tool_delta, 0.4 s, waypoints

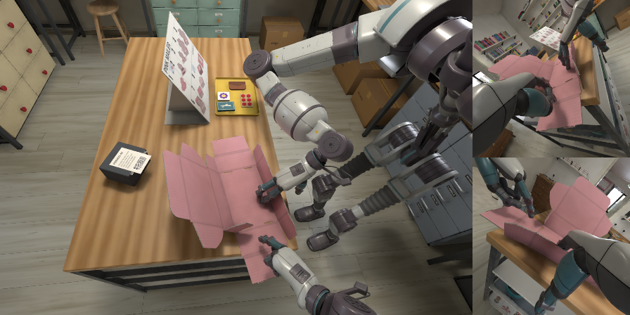R 203 739 350, -8 100 -3, -96 -9 -27, 119, tips 22 -14 152, 30 129 154, 6 130 154. L 152 725 116, -24 96 13, 57 25 -78, 0, tips 44 -96 117, 40 -136 149, 8 -50 80. Base. Camera 1574, 5 83 56, 100 -6 0

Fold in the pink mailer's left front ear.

R500499506504500500500t500500500i500501500m500495502 L534551491502496504500t501500500i500500500m500500500 B500500500
